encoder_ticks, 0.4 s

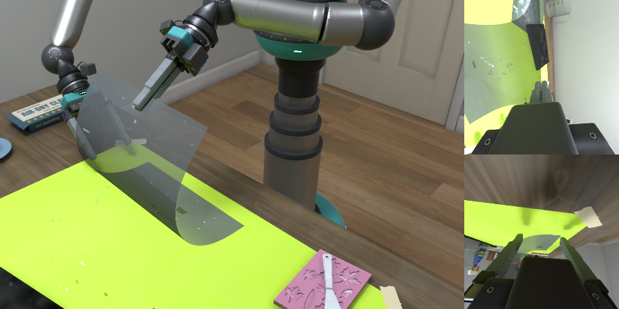R joints 69 111 -114 94 165 -45 63, 235 -444 40, 54 50 -68, -70 72 -3, 79. L joints 82 -16 -83 83 -146 65 -29, 408 -336 235, 58 -61 -55, 39 -39 83, 2. Torso joints 171. Camera 1197 -212 643, -84 3 -55, 4 100 0
2828,3310,750,3116,3925,1531,2763,79,2980,1861,1101,2997,389,2783,1715,2,171

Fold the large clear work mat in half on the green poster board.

2828,3310,749,3116,3925,1531,2762,79,2906,1837,1038,2910,268,2676,1756,0,171
